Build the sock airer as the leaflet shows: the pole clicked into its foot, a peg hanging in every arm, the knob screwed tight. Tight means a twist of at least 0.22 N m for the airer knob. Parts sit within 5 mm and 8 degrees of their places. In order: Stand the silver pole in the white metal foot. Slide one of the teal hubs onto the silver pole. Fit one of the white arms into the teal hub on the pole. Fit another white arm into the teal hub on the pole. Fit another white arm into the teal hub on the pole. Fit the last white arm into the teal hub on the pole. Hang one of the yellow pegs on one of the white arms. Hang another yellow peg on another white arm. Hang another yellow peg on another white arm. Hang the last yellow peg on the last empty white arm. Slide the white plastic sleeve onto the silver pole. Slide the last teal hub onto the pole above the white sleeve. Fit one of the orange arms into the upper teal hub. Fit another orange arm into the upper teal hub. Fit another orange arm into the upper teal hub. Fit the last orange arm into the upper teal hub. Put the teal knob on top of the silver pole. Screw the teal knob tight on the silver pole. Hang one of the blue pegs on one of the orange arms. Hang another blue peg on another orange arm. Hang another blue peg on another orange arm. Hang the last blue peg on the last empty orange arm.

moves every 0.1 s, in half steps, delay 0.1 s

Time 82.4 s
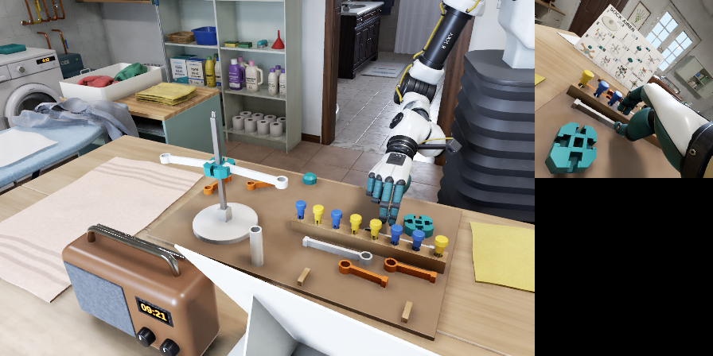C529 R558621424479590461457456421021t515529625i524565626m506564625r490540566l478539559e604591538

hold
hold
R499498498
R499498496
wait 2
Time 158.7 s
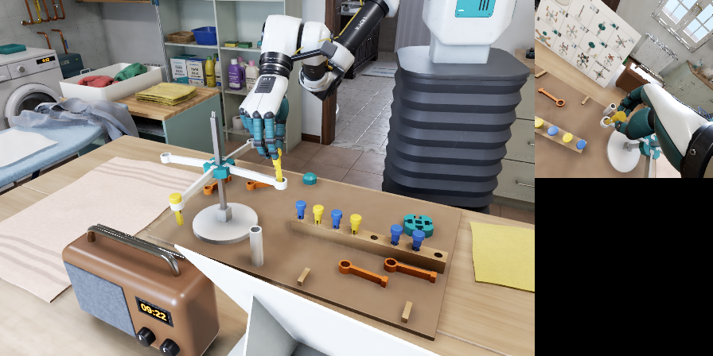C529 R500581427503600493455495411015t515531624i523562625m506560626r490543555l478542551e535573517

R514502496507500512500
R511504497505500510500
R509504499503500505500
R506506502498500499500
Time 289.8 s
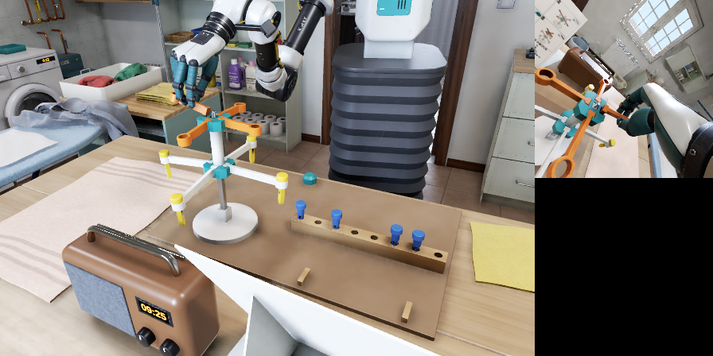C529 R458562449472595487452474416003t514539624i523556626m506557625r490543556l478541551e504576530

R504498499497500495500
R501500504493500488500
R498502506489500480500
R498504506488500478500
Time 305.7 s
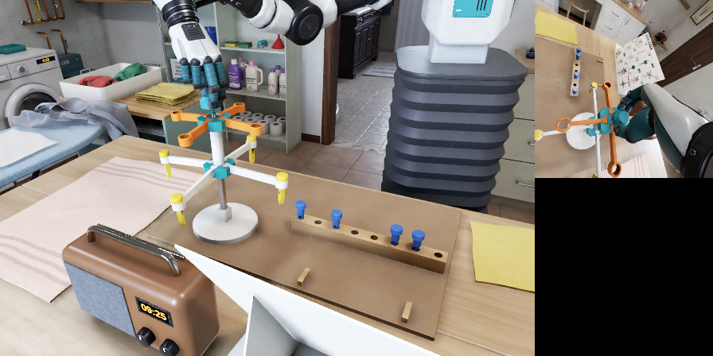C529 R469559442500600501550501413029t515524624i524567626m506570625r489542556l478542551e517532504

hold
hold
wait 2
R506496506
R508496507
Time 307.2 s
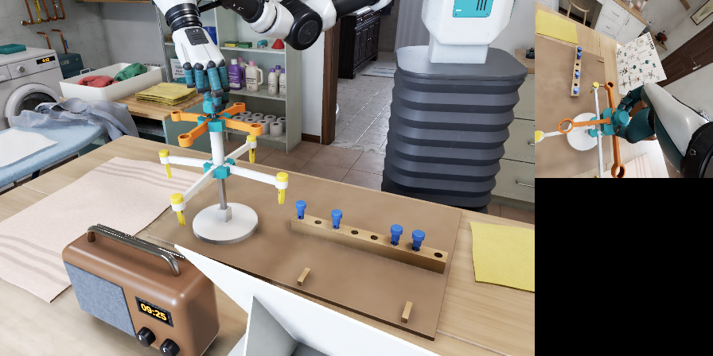C529 R470561442500600500549500413029t513524624i524567625m507569625r490543556l478542551e516536506

R505504504
R506502502
R506502502
R506500502t503517496i498491498
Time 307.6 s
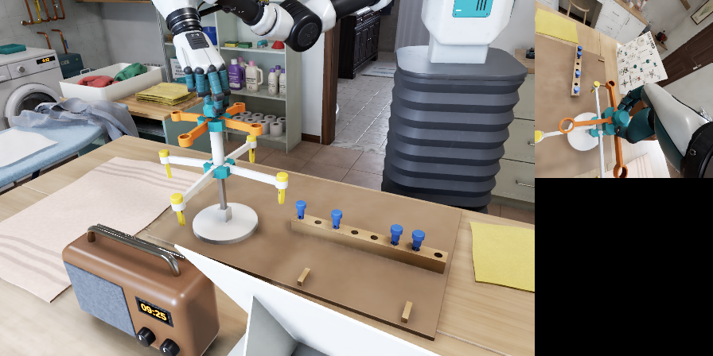C529 R470562442500600500549500413029t513524624i524567625m507569625r490543556l478542551e516536507

R504500501
hold
R504496501
hold
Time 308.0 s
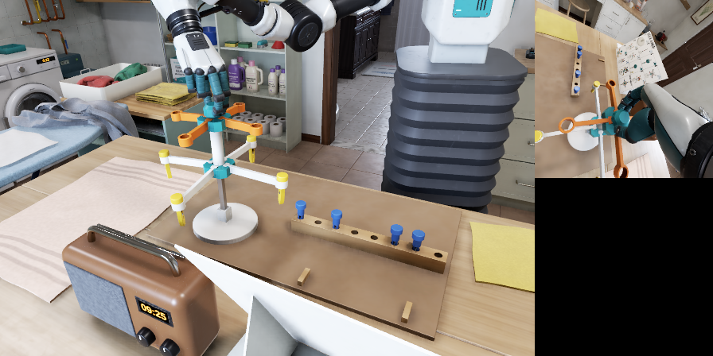C529 R470563442500600500550500413029t513523625i524567625m507569625r490543556l478542551e516536507

R504496501
hold
hold
hold
R504496501499528502500t504518496m499493498
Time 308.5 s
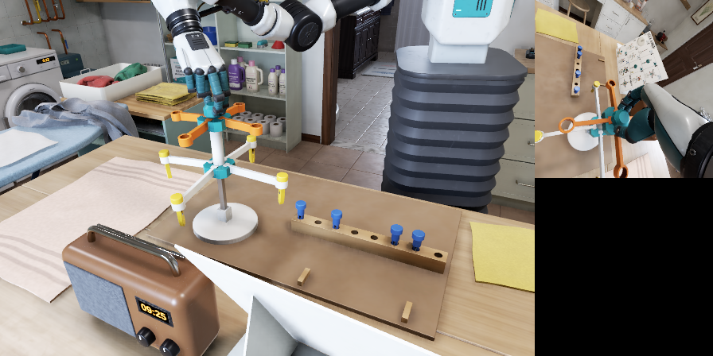C529 R470563442500600500550500413029t514523625i524567626m507569625r490543556l478542551e516536507

R504496501499556502500
R504496501500572500500
R504496501498582499500
R504496501500590500500
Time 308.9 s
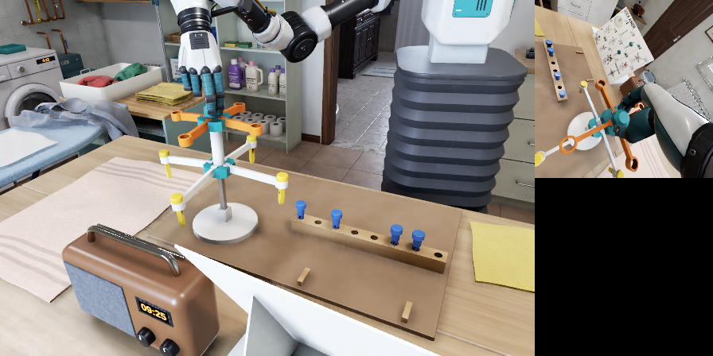C529 R470563442500600501506501400029t515524625i523567626m507569625r490543556l478542551e515547519

R506496502500600500500
R504496501500606500500
R504496501500610500500
R504496501500612500500
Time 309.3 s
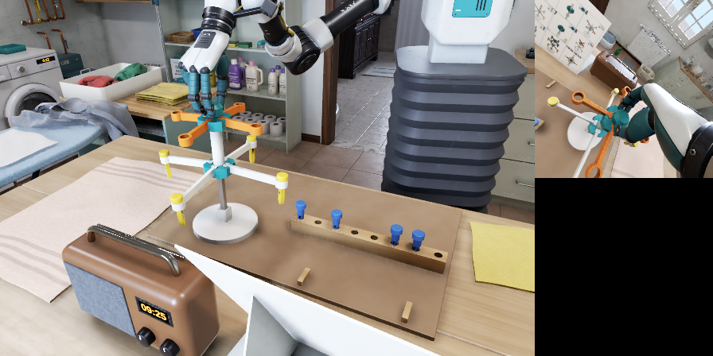C529 R470563442500600500437500422029t515524625i523567626m507570625r490543556l478542551e520556519

R503496503500612500500
R503496503502612501500t502517495m500492497
R503496503504612501500
R505498504504612499500
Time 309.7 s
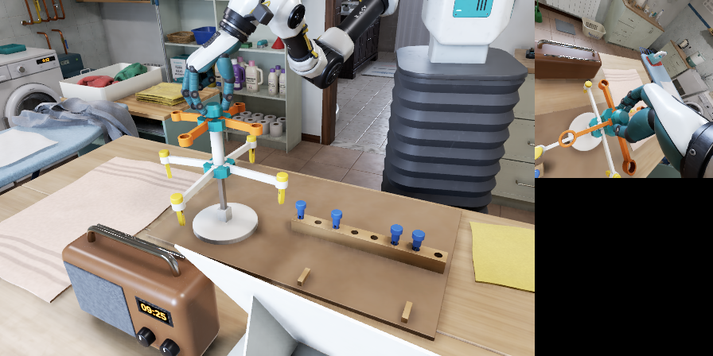C529 R469563442500600499401500489029t515524624i523567626m507570625r490543556l478542551e533558500

R505496506502608499500
R505496506502600499500
R506496506502584501500
R507496504502552501500
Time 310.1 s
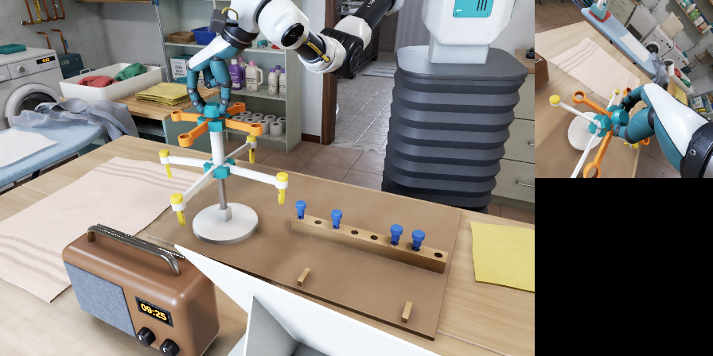C529 R469563442500600499417500556029t516524624i524567626m507569625r490543556l478542551e539545485

hold
hold
Rt500516496i499491497
R507496504t500508498i499496499m500496499
Rt500499500i500501500m500501500
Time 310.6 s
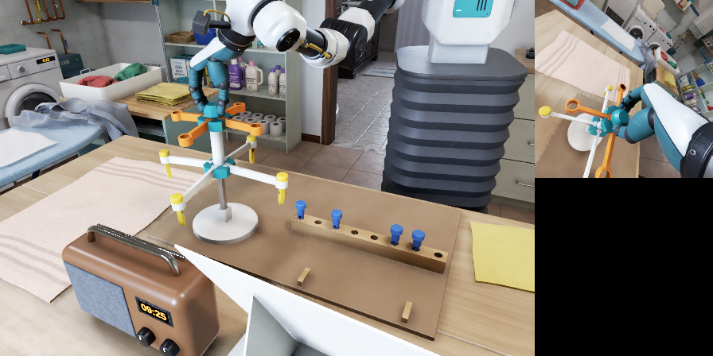C529 R469563442499600499422500563031t516523624i524568626m507570625r490543556l478542551e539543484

Rt500498500i500502500m500502500
Rt500496500i500504500m500504500
Rt499491500i499512500m500510500r500499502l500499502
R504496501501500498500i499512499m500508500r501497504l500499503
Rt499495500i500507499m499504500r500498506l501497504
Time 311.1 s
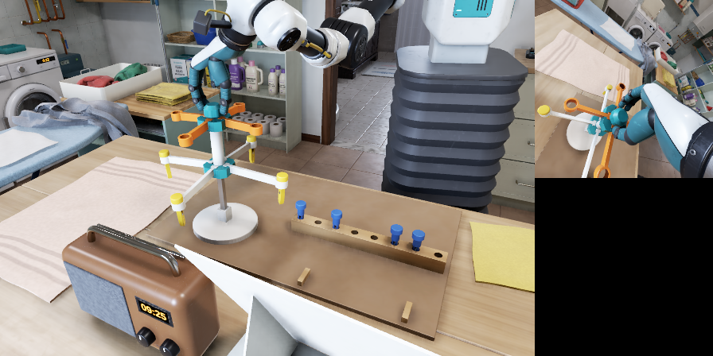C529 R470563442500600500422500563048t515516624i523579626m507579625r490541558l478541552e539543484

Rt500499500i501500500r500499503l501499505
R504496501500480500500i500498500r500500502
R505496504500448500500r500500502l500500503
R505496506500422500500i500499500
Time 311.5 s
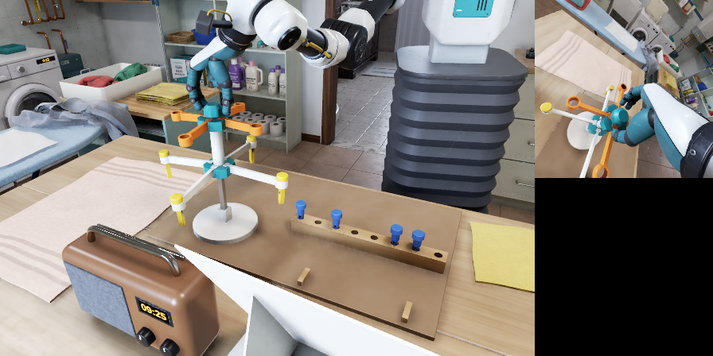C529 R470563442501600500413501549050t515514624i523579625m506579625r490540562l478539557e539547486

R503496505500408500500r500500502l500500502
R501496502500396500500r500500502
R501496502500390500500r500500502
R504494501500388500500r500500502l501500501
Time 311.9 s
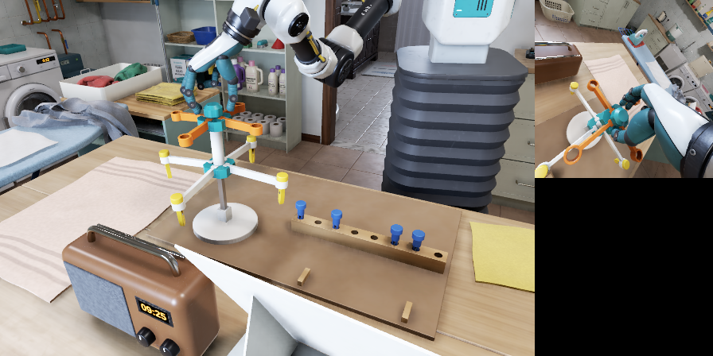C529 R470563442500600501402501480049t515514624i524579625m506579625r490540565l478539559e532559502

R504494501498388499500
R504496501498388499500
R504496501499388498500
R504496501499390498500
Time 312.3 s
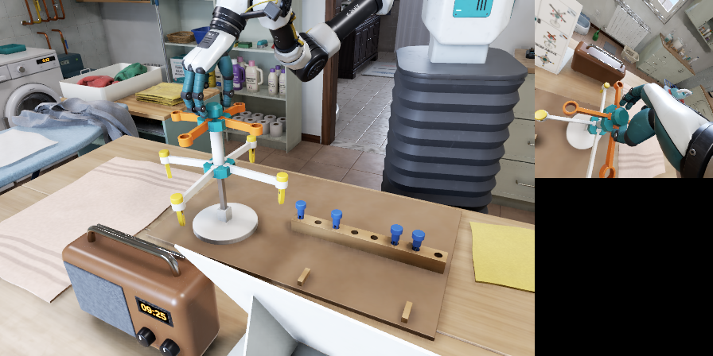C529 R470563442499600502446501416049t515514624i524579625m506579625r490540566l479539560e519555521

R504494501499394498500
R504492501499400498500
R502492501499410498500
R502494501499420498500
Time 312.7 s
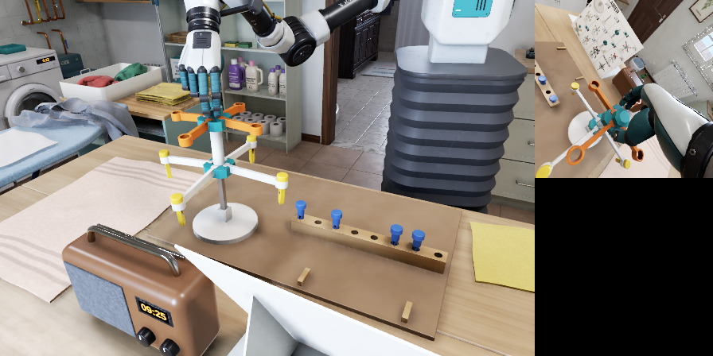C529 R470562443499600501514501401049t515514624i524579625m506579625r490540566l479539560e515546518

R502496501498428499500
R504496501498442499500
R506496502500468500500
hold
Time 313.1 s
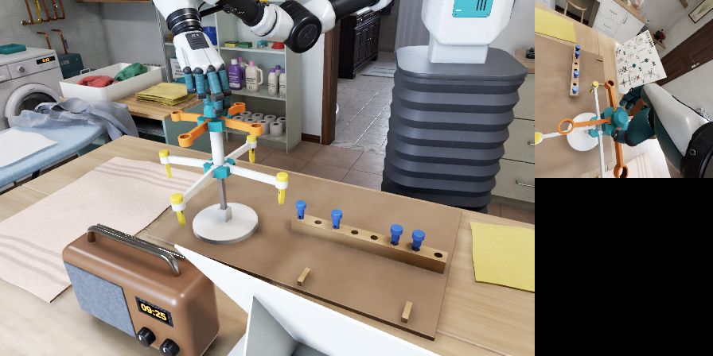C529 R470562442500600500551500414049t515514624i524579625m506579625r490540566l479539560e516535506

hold
hold
hold
hold
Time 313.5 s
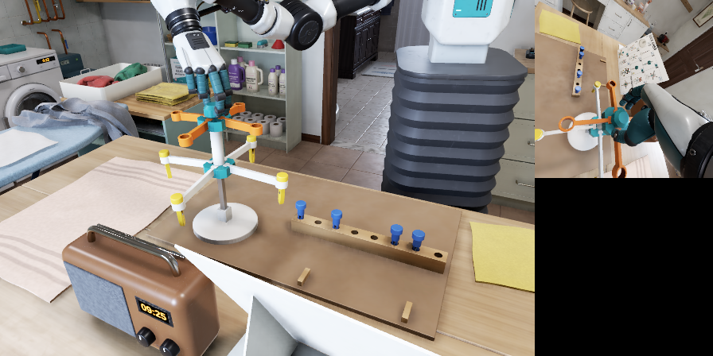C529 R470562442500600501552501414049t515514624i524579625m506579625r490540566l479539560e517535506

R506496502t500505500i500495500m500496500
hold
Rt500505500i500495500m500496500
Rt500504500i500495500m500496500
Rt500504500i500495500m500496500
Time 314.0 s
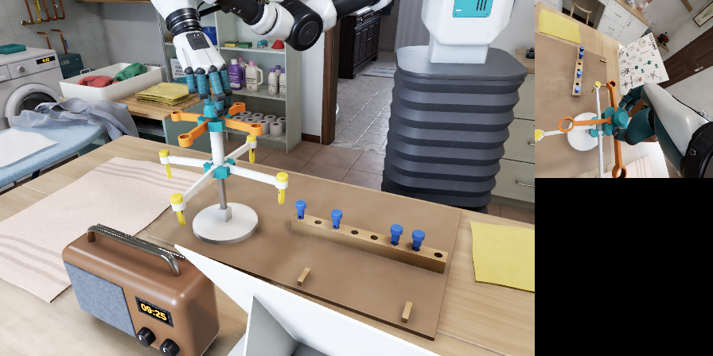C529 R470562442500600501552501414040t515519624i524573625m506575625r490540566l479539560e517535506

Rt500504500i500495500m500496500
Rt500499500i500495500m500496500
Ri500495500m500496500
R504496501500512500500i499500500m500496500
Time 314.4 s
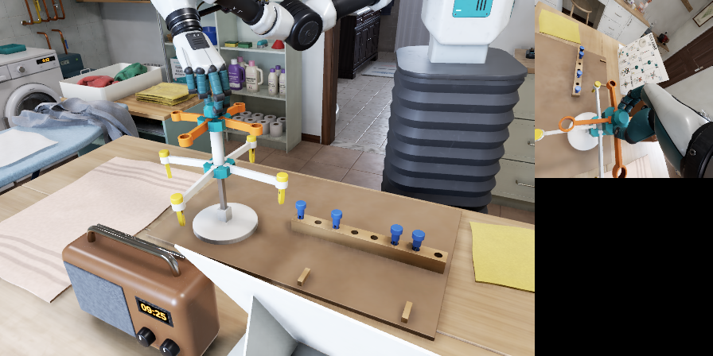C529 R470562442500600501552501414034t515520625i524568626m506570625r490540566l479539560e517535506

R503496503500538500500t500505499i499498499m501500500
R503496505499560502500t501513498i499496499m500498499r500500498l500500498
R505496506499572502500t501519496i499492498m500495498r500500497
R505496504498584499500t501517496i499491498m499492497l501500497
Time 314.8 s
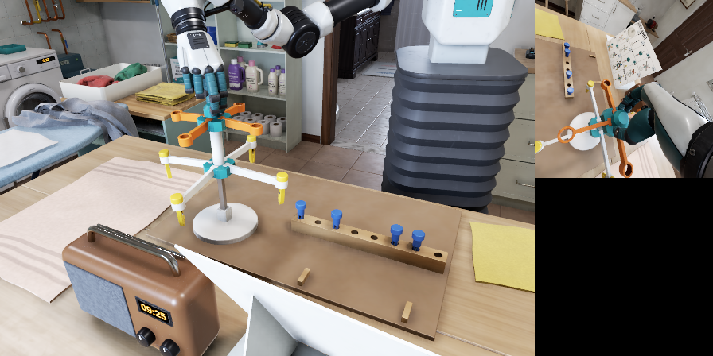C529 R470562442499600501524501403031t515523624i524567625m507570625r490540565l479539559e515545517

R504498501498594499500i499489498m499490497r500500497
R504498501500602500500t503515497r500500497l501500497
R504498501500608500500i499489497
R504496501500612500500r500500497l500500498
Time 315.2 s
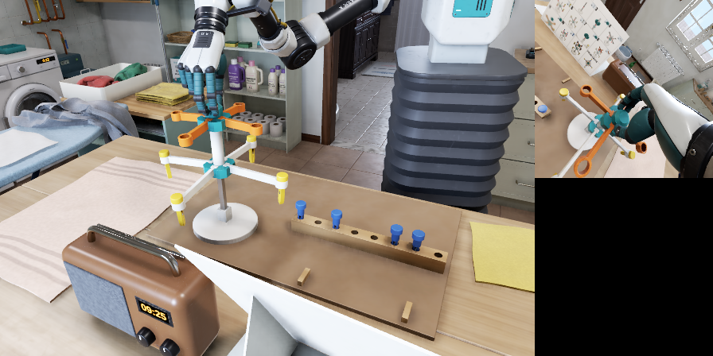C529 R470562442500600500459500409029t514524624i524567626m506570625r490540561l479539556e518554522

R503496503500614500500l500500498
R505496504502614501500
R505496506502614499500i498490497r500501498l500501498
R506496506502614499500
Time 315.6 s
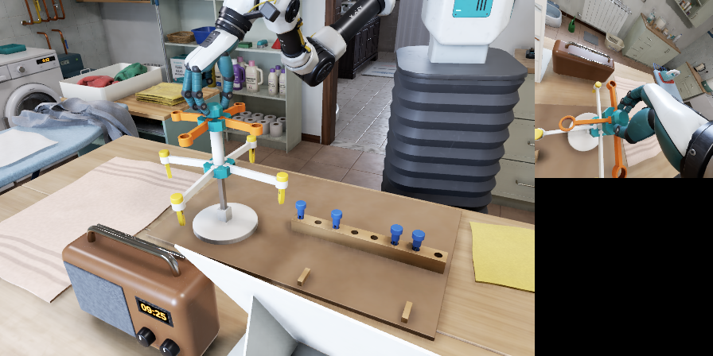C529 R470562442500600499406500465029t516524624i525567626m506569625r490540559l479540554e531559504

R506496506502614499500
R507496504504606499500r499501499l500501499
R507498504504598499500
R509496505502576501500
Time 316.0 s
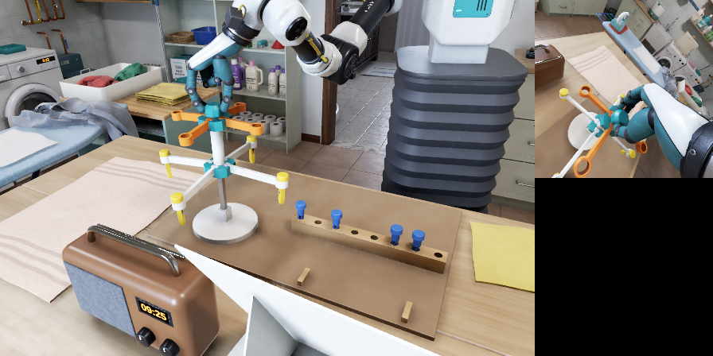C529 R469562442500600499408501540029t517524624i524567626m506569625r490541557l479541552e539548487

R509496505502540501500t500515496r500501499l500501499
hold
hold
R505496504500500500500
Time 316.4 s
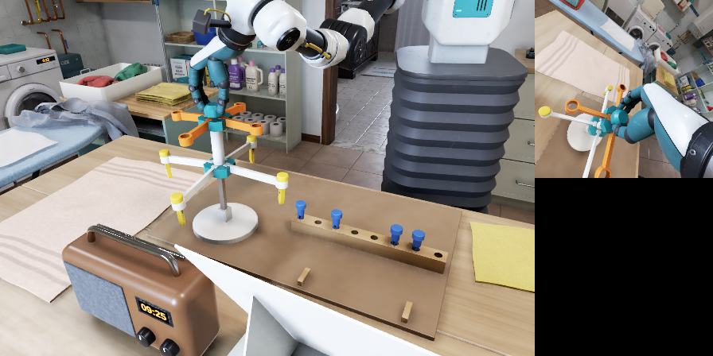C529 R469562442499600499422500563029t517524624i524567626m506568625r490542556l478542551e539543484

hold
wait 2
Rt499514497i498491498m500493497r500501499
Rt499507499i499496499m500497499r500501500
R510496503501500496500t500499500i500501500m500501500r500499500
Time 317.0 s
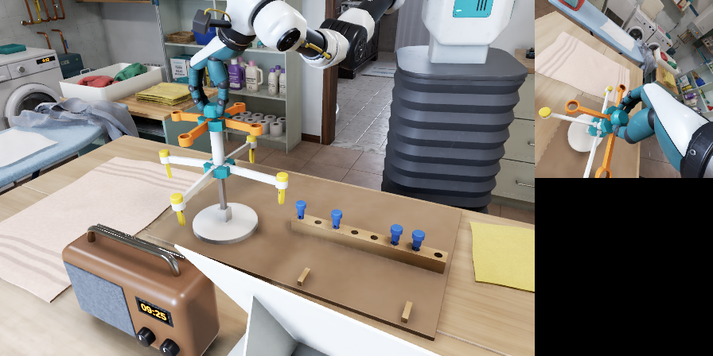C529 R469562442498600499422499563030t517523624i524567626m506569625r490543556l478542551e539543484

Rt500497500i500503500m500503500r500499500
Rt500496500i500504500m500504500
Rt499491500i500511500m500509500r500500503l500499501
Rt499493500i499512499r500499504l501498505
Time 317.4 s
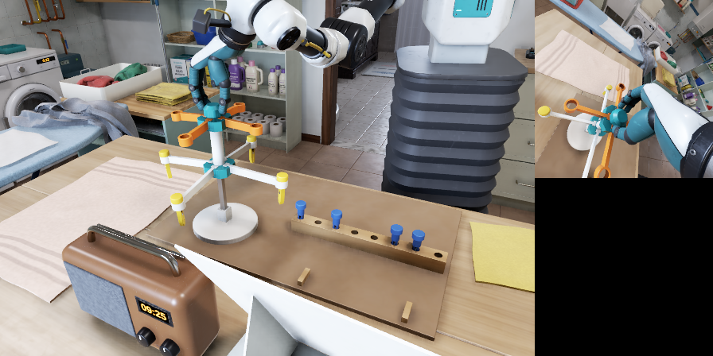C529 R470562442500600499422500563040t517518624i524573626m506574625r490542556l478542551e539543484

Rt499496500i499507499m500505500r500499508l500499503
Rt499500500i500501500l501498505
Rl500499504
R504496501500498500500r500500502
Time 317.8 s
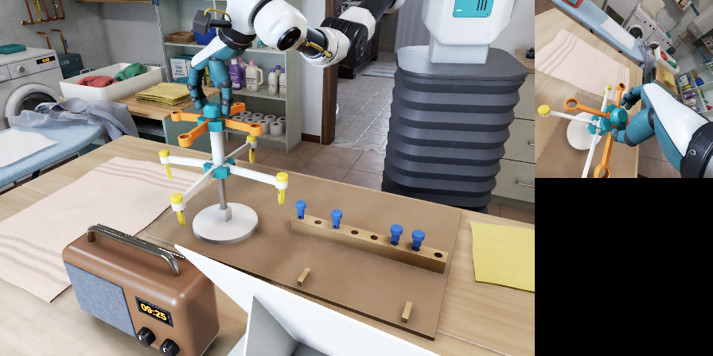C529 R470562442500600500422500563050t516515624i524580626m506579625r490541564l479539557e539543484

R505496504500476500500i500499500r500500502l500500502
R505496504500444500500
R503498503500418500500l501500501
R503496503500404500500
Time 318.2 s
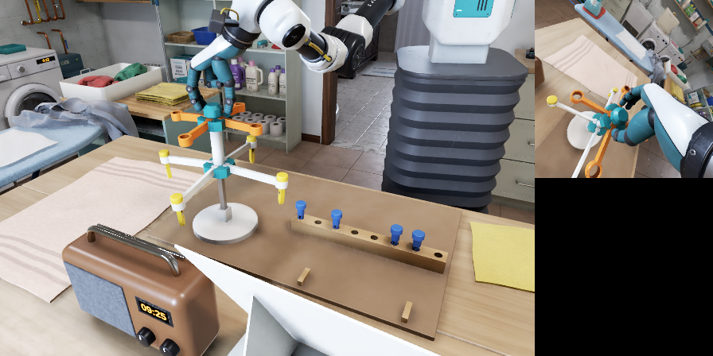C529 R470562442501600500406501534049t515515624i524579626m506579625r490541566l479539559e538552490

R503496505500392500500
R503496505500388500500
R501496502500388500500
R502496501500388500500
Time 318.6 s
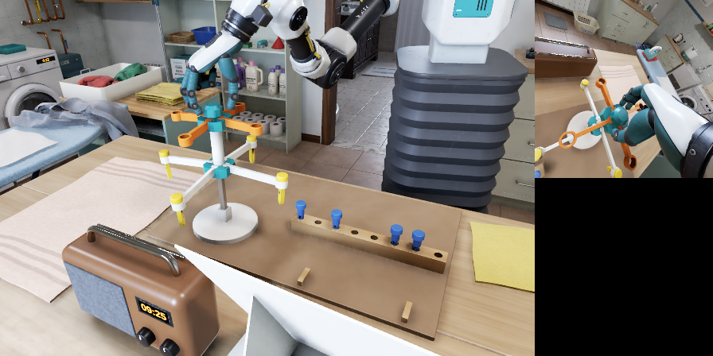C529 R470563443500600501409500458049t515515624i524579626m506579625r490541566l479539559e528560508

R504496501498386499500
R504496501499386498500
R504494501499390498500
R502494501499396498500
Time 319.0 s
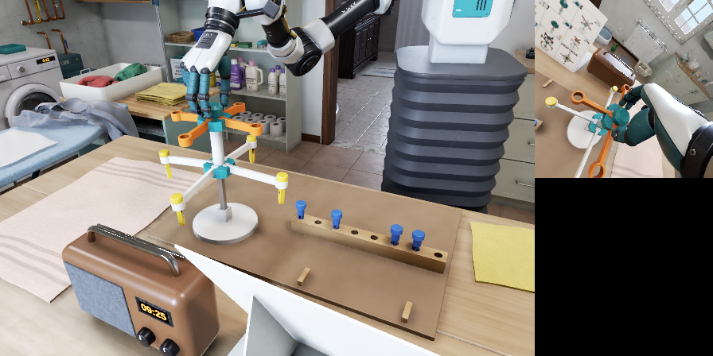C529 R470563443499600502467502406049t515515624i524579626m506579625r490541566l479539559e516552523

R502492501499400498500
R500494500499412498500
R502494501499422498500
R504496501498428499500
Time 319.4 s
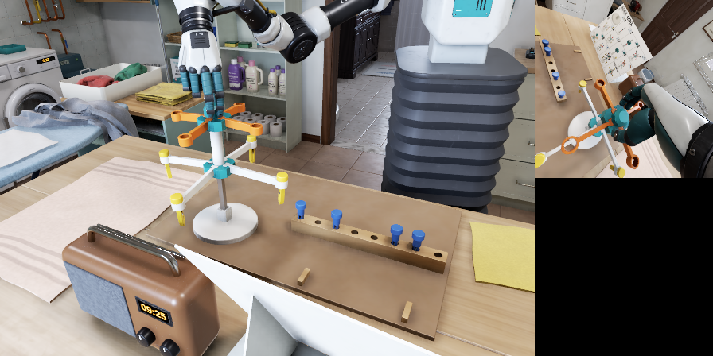C529 R470562443500600501529501404049t515515624i524579626m506579625r490541566l479539559e515543514

R506494502498446499500
R506494502500472500500
hold
R505496506
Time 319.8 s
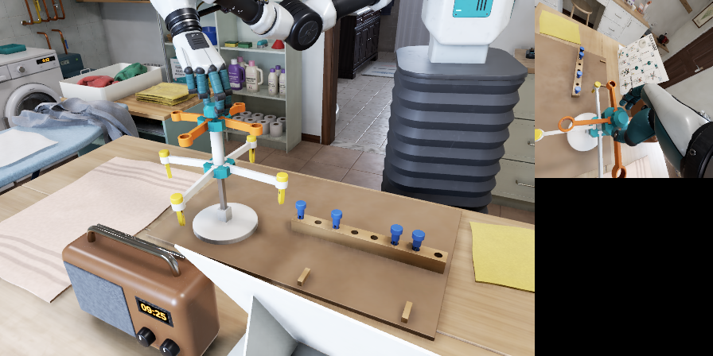C529 R470562442500600500552500415049t515515624i524579626m506579625r490541566l479539559e517535506

hold
hold
Rt500505500i500495500m500495500
R504496501
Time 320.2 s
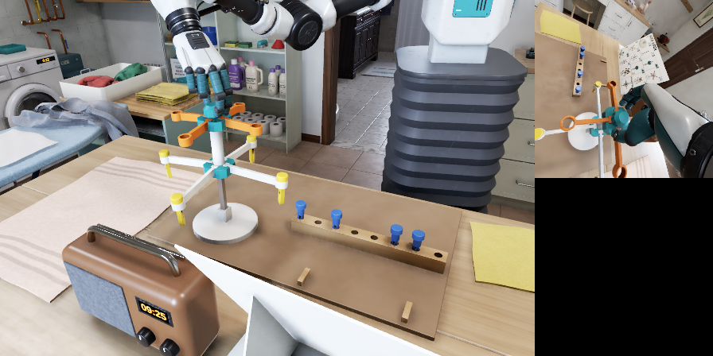C529 R470562443500600501552501415047t515516624i524578626m506578625r490541566l479539559e516535506

Ri500495500m500495500
Rt500504500i500494500m500495500
Rt499504500i500494500m500495500
Rt499504500i500494500m500495500
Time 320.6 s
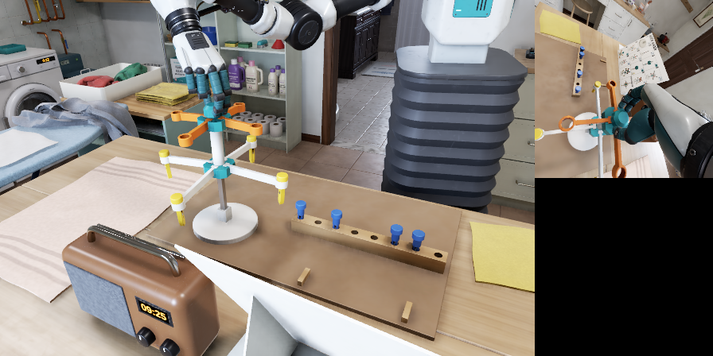C529 R470562442500600501552501415035t515521625i524570626m506571625r490541566l479539559e516535506

Rt500499500i500494500m500498500
Rt500502499i500498499
Rt501509498i499496498m500496498r500500499l500500499
Rt501516496i499494498m500493497r500500497l500500497
R503496503500508500500t501513498i499495499m500494498
R503496503499532502500r500500497
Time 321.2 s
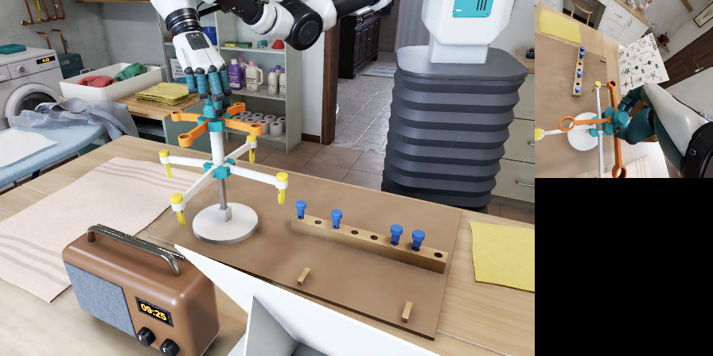C529 R470562442500600501552501414031t515523624i524568625m506570625r490541564l479539557e516536506

R503496503499556502500i499494499r500500497l501501498
R505498504500568500500t501513497i499493498m500493498l501501498
R506498502498578499500t501514496i498492498m500492497r500500497l501501498
R504498501498590499500t502516496i498491498m500491497r500500497l500500498
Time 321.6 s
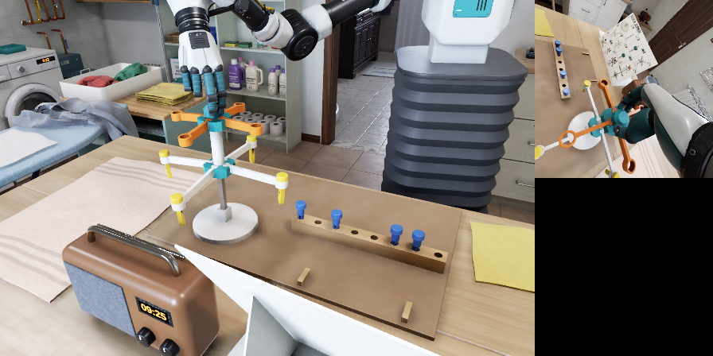C529 R470562442500600501515501401030t515524624i524568625m506570625r490540561l479540555e515547520

R504498501500600500500l500500498
R504498501500608500500r500501497l500500498
R504498501500610500500
R504498501500612500500
